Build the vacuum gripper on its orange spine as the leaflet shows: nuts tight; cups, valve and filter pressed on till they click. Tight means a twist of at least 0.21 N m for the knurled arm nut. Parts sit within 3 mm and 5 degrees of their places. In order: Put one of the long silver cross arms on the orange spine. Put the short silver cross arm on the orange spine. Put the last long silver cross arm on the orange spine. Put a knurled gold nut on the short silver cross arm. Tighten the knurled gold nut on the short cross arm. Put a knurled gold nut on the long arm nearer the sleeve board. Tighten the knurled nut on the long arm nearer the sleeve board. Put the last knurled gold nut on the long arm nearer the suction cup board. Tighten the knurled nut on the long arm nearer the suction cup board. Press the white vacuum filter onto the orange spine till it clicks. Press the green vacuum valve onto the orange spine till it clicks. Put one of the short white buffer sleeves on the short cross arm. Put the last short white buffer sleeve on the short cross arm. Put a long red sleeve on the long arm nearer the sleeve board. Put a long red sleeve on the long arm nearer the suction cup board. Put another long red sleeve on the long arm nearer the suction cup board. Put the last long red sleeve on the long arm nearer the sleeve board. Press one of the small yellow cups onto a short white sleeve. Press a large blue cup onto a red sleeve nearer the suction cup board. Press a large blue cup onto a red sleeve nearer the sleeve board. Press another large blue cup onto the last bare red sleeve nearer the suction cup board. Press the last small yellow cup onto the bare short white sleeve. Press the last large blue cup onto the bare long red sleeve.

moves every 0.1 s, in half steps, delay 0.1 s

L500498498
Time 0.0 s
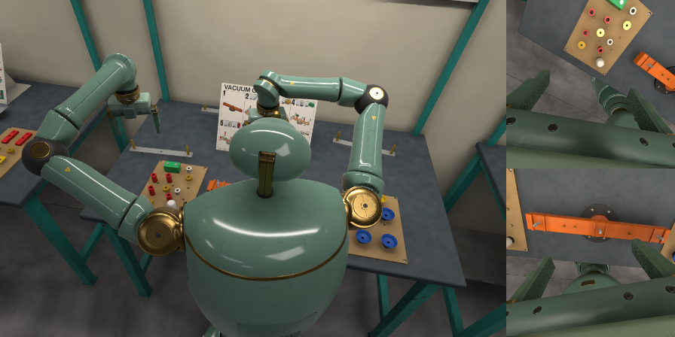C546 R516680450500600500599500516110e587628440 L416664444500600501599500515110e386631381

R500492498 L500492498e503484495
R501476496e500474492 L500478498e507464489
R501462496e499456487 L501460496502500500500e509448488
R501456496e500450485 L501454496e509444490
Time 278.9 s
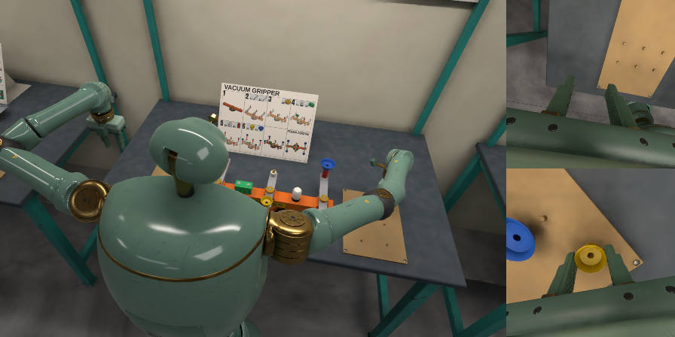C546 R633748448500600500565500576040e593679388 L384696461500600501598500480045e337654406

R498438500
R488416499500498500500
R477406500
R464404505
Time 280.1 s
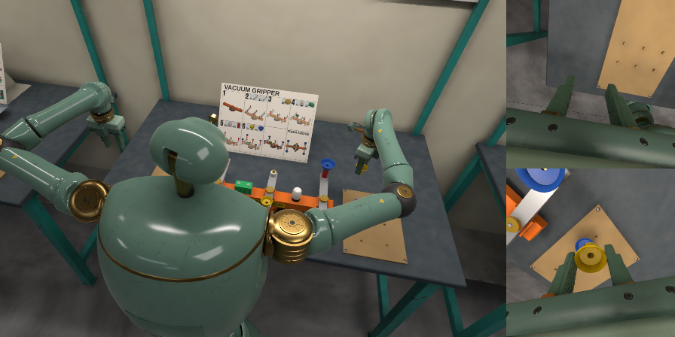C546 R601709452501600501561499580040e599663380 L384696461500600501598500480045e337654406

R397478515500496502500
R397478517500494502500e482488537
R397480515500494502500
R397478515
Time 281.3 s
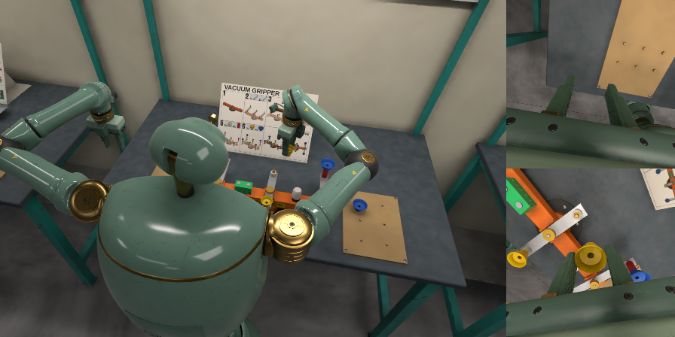C546 R535699462501600500552500586040e580660408 L384696461500600501598500480045e337654406

R452574508502498500500
R477564502
R490546499
R498522500
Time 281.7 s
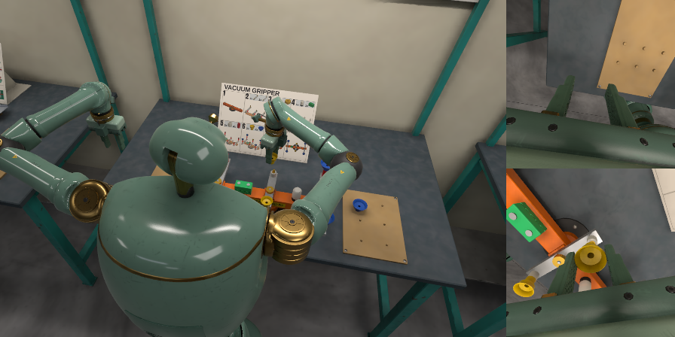C546 R523712464500600500551500586040e574668413 L384696461500600501598500480045e337654406

R500506498
hold
hold
R509502496
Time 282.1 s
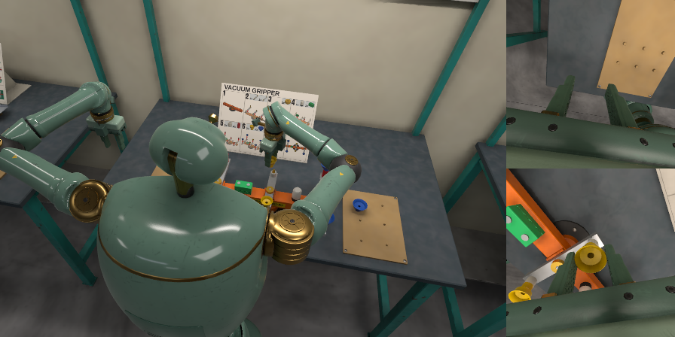C546 R523715464500600500551500586040e574670413 L384696461500600501598500480045e337654406

R517506492
R515510489500498502500
R512510493
R507514496
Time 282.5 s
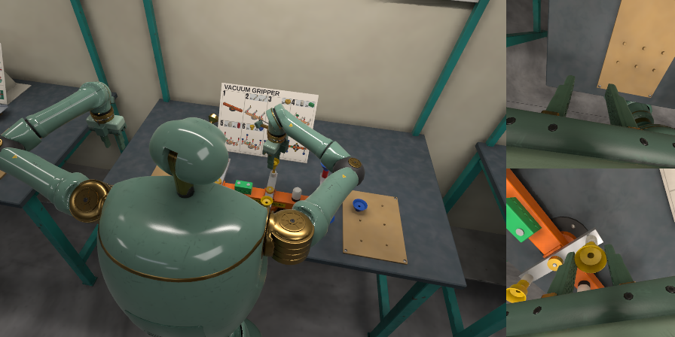C546 R526717463499600500550500587040e576671411 L384696461500600501598500480045e337654406

R500518498
R500522500
R500522500
R500520498502500500500
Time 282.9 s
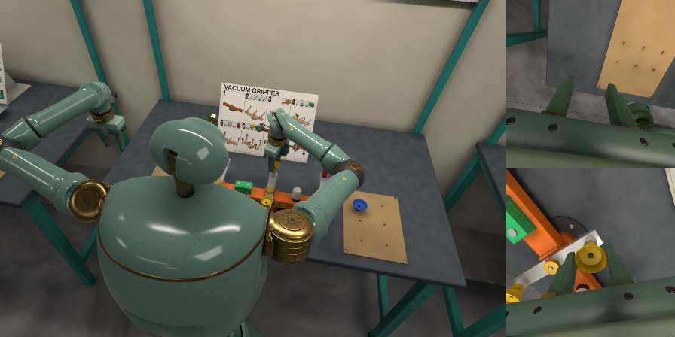C546 R526721463499600500550500587040e576673410 L384696461500600501598500480045e337654406

R500514498
hold
hold
hold
R500502498
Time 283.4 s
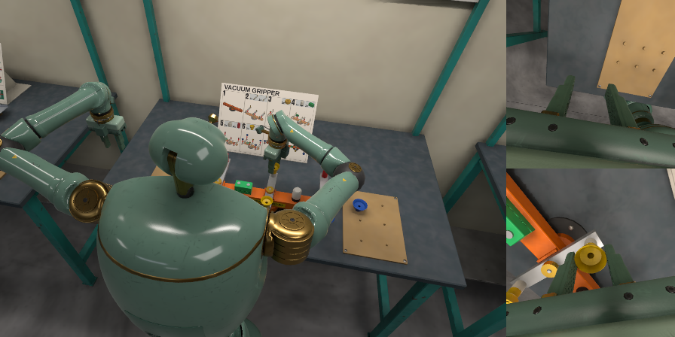C546 R526723463499600501550500587040e577675410 L384696461500600501598500480045e337654406

R500496498
R500494498
hold
hold
R500494498500502500517
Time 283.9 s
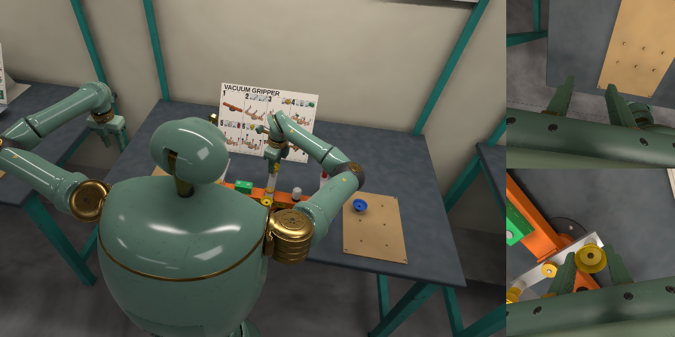C546 R526723463499600501550500587040e577675410 L384696461500600501598500480045e337654406

hold
hold
hold
hold
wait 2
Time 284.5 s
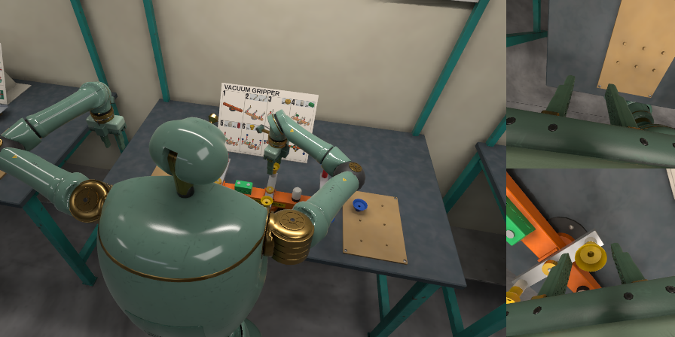C546 R526722463499600501550500586057e577674410 L384696461500600501598500480045e337654406

R502470499
R509440496
R530422489
R554422483
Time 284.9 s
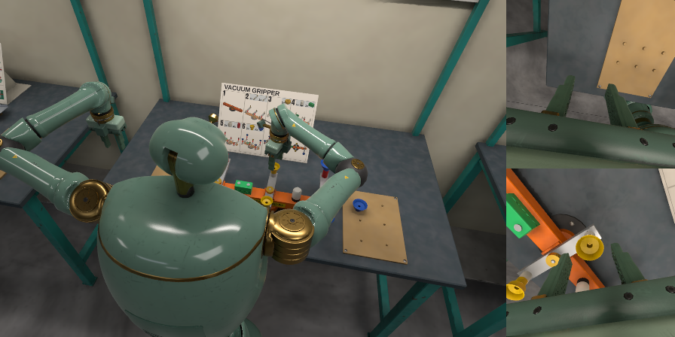C546 R528714462499600501550500586057e578671410 L384696461500600501598500480045e337654406

R576444478
R593470474498500500513
R601492470
R603506469
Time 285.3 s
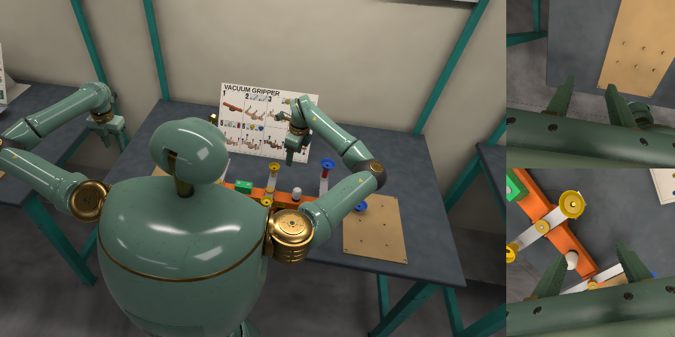C546 R545703457499600501550500586070e587663401 L384696461500600501598500480045e337654406

R601516468
R598518472
R600520472
R601522470499500498500
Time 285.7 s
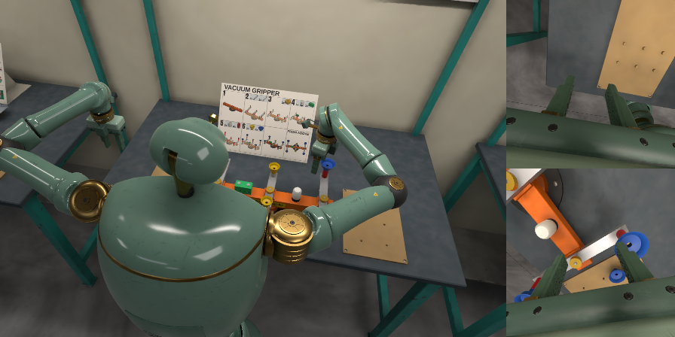C546 R567707451499600500550500586070e596663387 L384696461500600501598500480045e337654406

R601522470
R598524472
R596530471
R594540473
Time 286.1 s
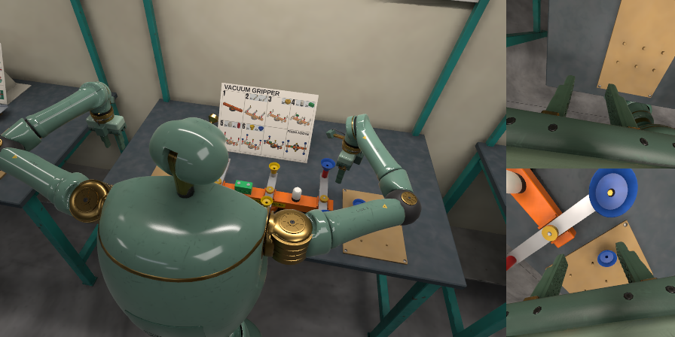C546 R589712445499600500550501586070e601664375 L384696461500600501598500480045e337654406

R585554476
R576568478
R556578483
R536582489
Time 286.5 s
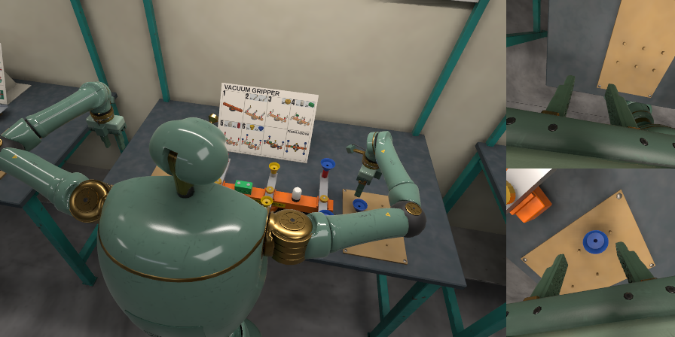C546 R607725440499600499550501586070e603667368 L384696461500600501598500480045e337654406

R518568494
R506546500
R500524500
hold
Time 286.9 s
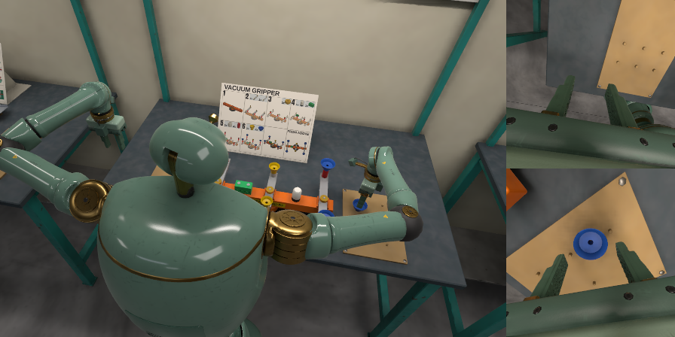C546 R610739439499600499550501586070e603672367 L384696461500600501598500480045e337654406

hold
hold
R500524500
R500548500
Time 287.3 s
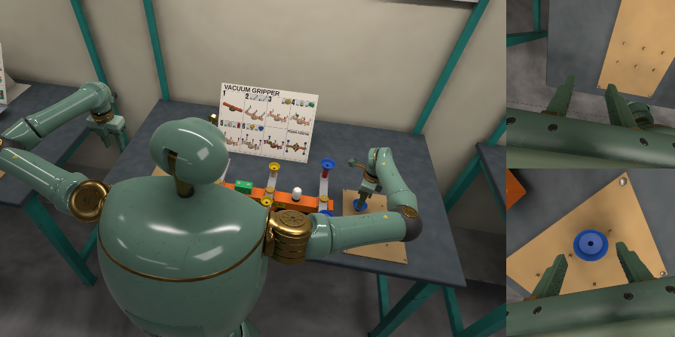C546 R610739439500600500550500586070e603672367 L384696461500600501598500480045e337654406

R498548500
R498532500
R498516500
hold
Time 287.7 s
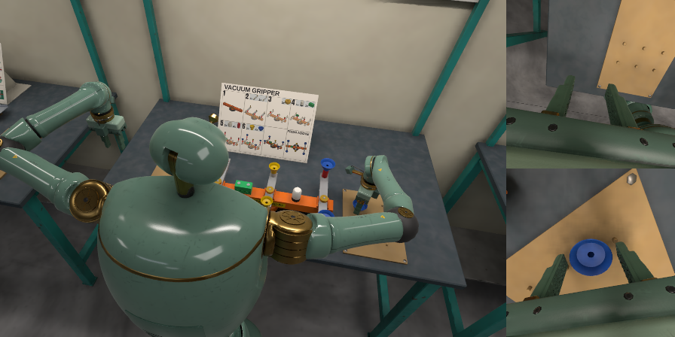C546 R610748439499600500550501586070e602675369 L384696461500600501598500480045e337654406

hold
hold
R500498498500500500474
hold
hold
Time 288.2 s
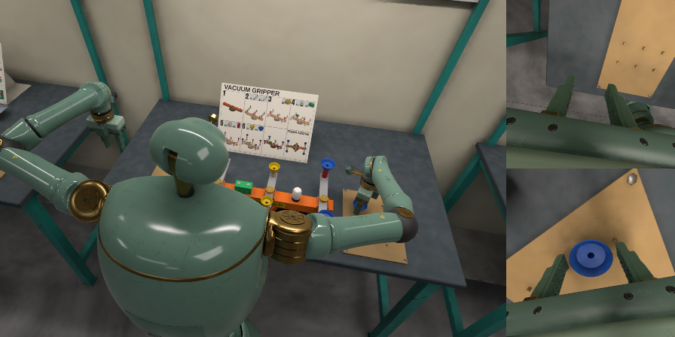C546 R610748439500600500550500586057e602676369 L384696461500600501598500480045e337654406

R500500500
hold
hold
R500470500
R500436500
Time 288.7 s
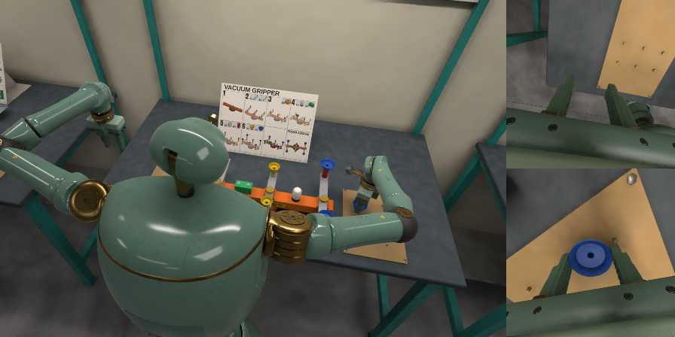C546 R610748439499600499550501586054e602676369 L384696461500600501598500480045e337654406

R498410500
R494400500
R484398504
R471400509
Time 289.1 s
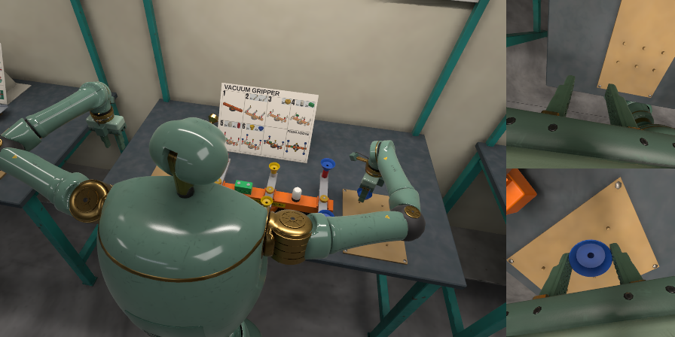C546 R609728439500600500550500586054e603670367 L384696461500600501598500480045e337654406

R451408514
R433422520
R417442526
R407462532
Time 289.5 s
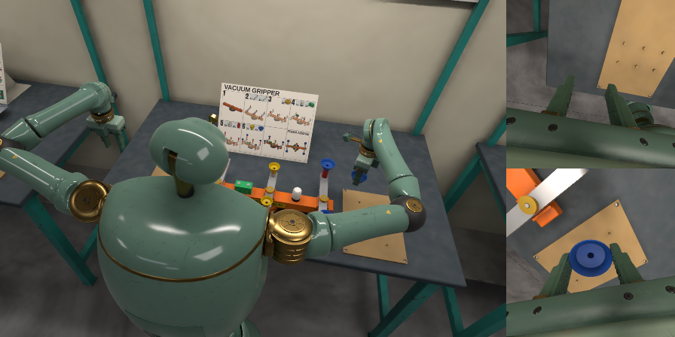C546 R598710443500600500551500586054e603664370 L384696461500600501598500480045e337654406

R398478534e483490549
R396490533
R396496533
R399500532
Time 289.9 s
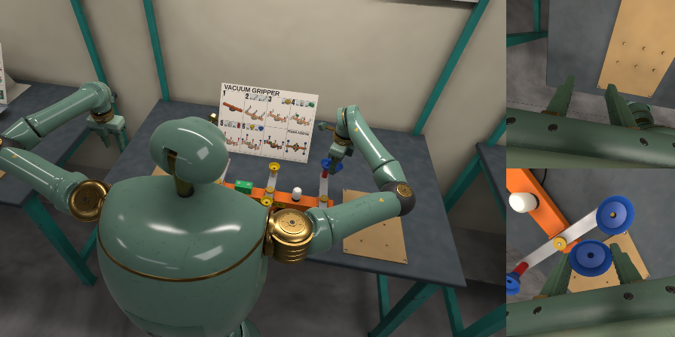C546 R574706451500600500551500586054e598663384 L384696461500600501598500480045e337653406

R398500534
R398500534
R396500533
R399500532
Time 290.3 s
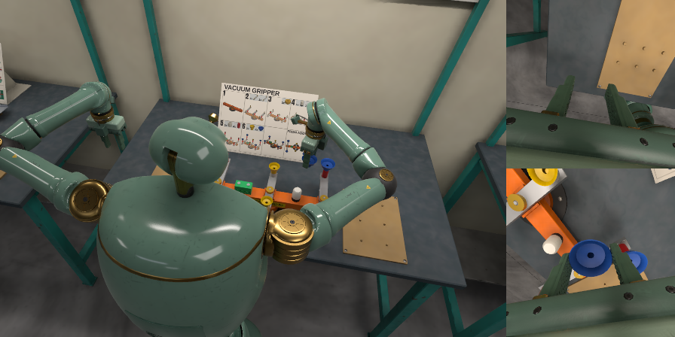C546 R554706457500600499550500586054e592664394 L384696461500600501598500480045e337653406

R399500532
R401498532
R398498534
R398500534
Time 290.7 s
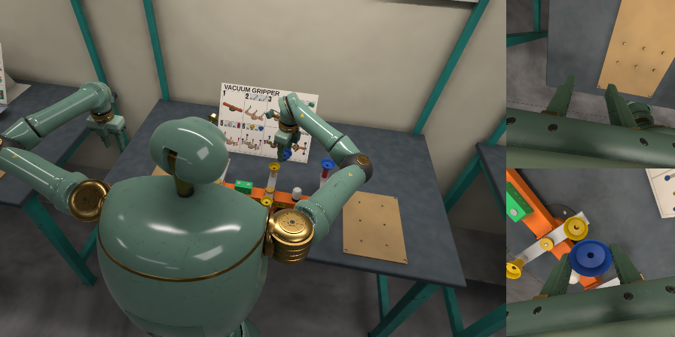C546 R532706465500600499551501586054e579665408 L384696461500600501598500480045e337653406

R399500532
R399498532
R398498534
R400500534
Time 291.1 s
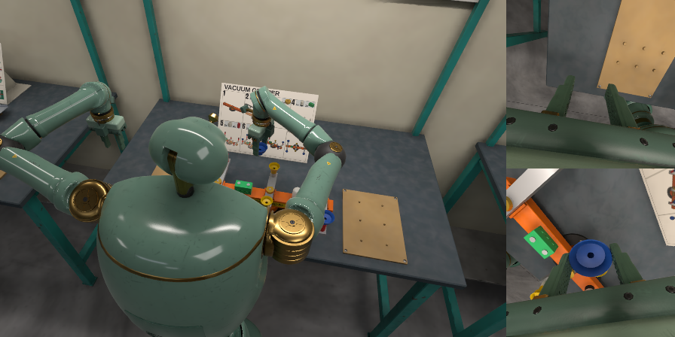C546 R510706472500600499550501586054e562664420 L384696461500600501598500480045e337653406

R398502534
R401502532
R403506533
R410510530
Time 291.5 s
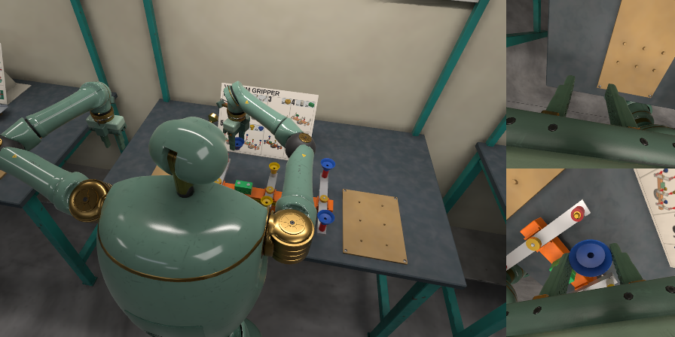C546 R488707479500600499550501586054e541663428 L384696461500600501598500480045e337653406

R432514522
R459516514
R484510506
hold
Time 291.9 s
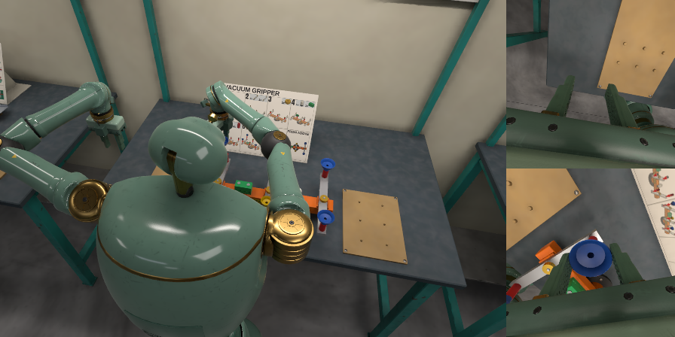C546 R475710483500600500550500586054e523663429 L384696461500600501598500480045e337653406

hold
hold
R510504494
R519508490
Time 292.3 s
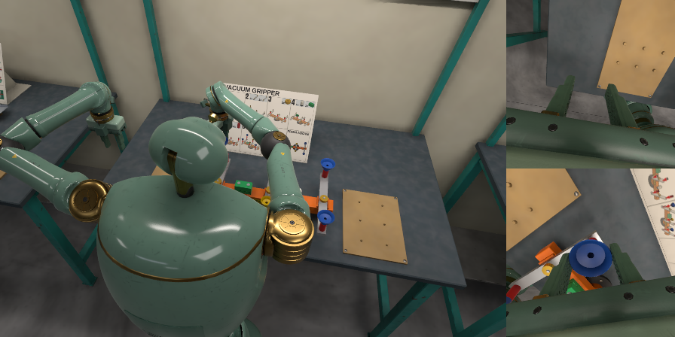C546 R475710483500600500550500586054e522663429 L384696461500600501598500480045e337653406

R523510490
R517510490
R508514494500500500500
R502518499
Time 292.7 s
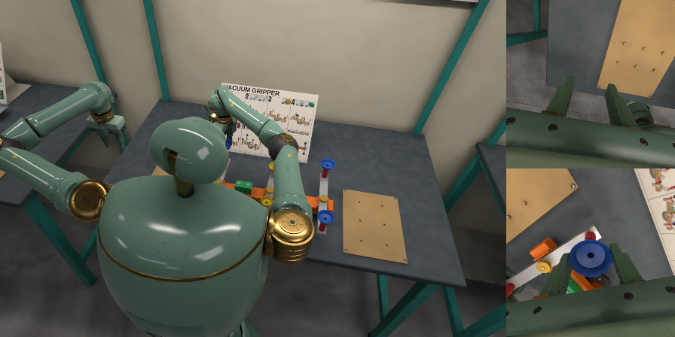C546 R479713482500600500550500586054e528665429 L384696461500600501598500480045e337653406

R500522498
R500524498
R500520500
R500514500
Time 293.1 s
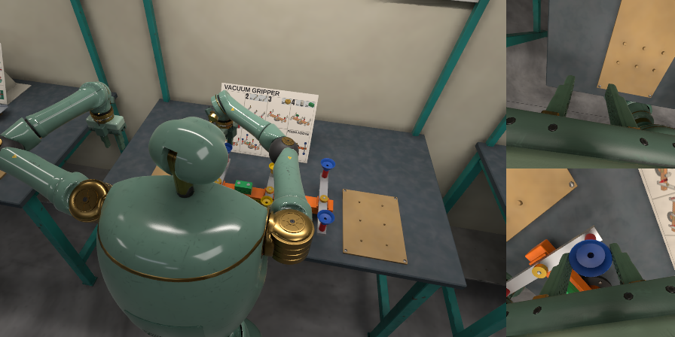C546 R479717481500600500550500586054e529668429 L384696461500600501598500480045e337653406

hold
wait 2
R500504500
R500496500
hold
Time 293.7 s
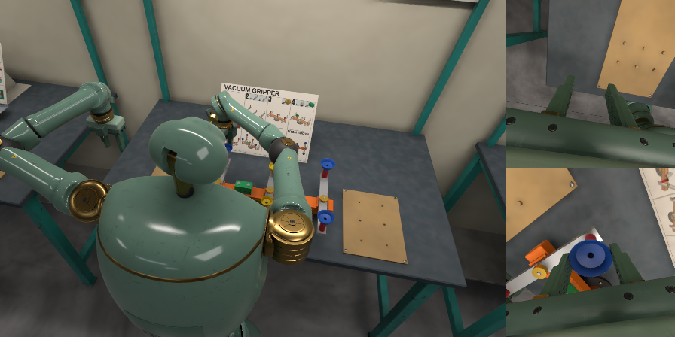C546 R479718481500600500550500586054e529668429 L384696461500600501598500480045e337653406

hold
hold
R500496500502500500516
hold
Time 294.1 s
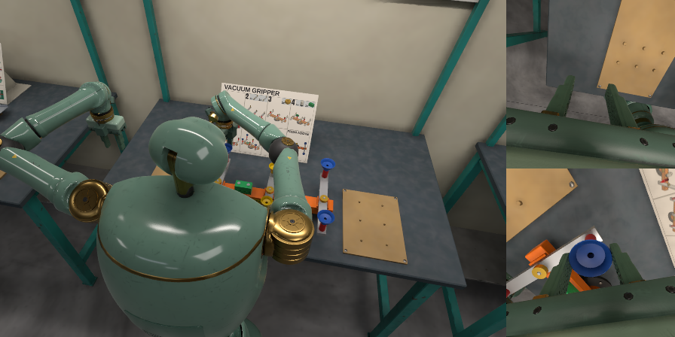C546 R479718481500600500550500586054e529668429 L384696461500600501598500480045e337653406

hold
hold
hold
hold
R500468498
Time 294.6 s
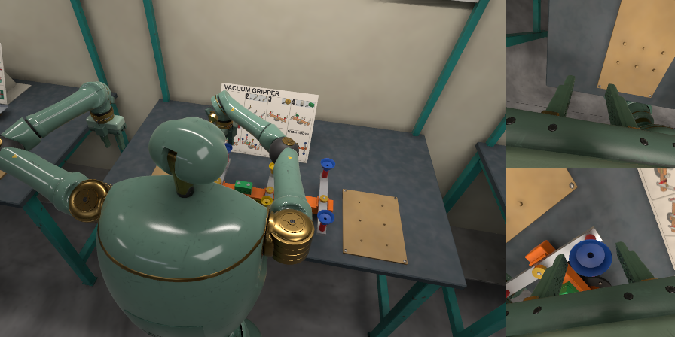C546 R479717482500600501550500586070e529668429 L384696461500600501598500480045e337653406

R500434498
R501410490
R497404479
R495414455e519458499
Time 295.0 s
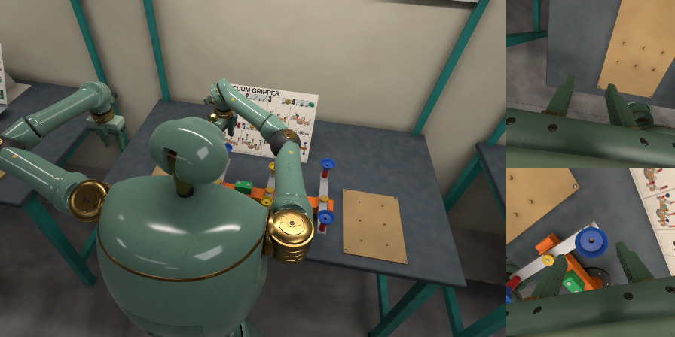C546 R479703480500600501551499586070e530661429 L384696461500600501598500480045e337653406

R494432436
R495458439
R495480453
R499494473
